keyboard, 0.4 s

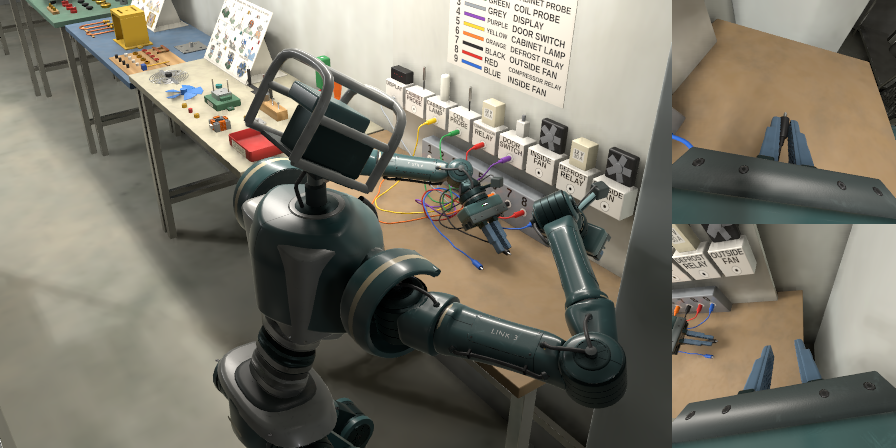R 449 776 1130, 51 71 49, 70 0 -72, 30. L 361 960 1423, 43 62 -66, -84 0 -55, 12. Base. Camera 1021, -2 53 85, 100 4 0

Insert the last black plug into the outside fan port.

L> d31 r46 s22 q20 x12
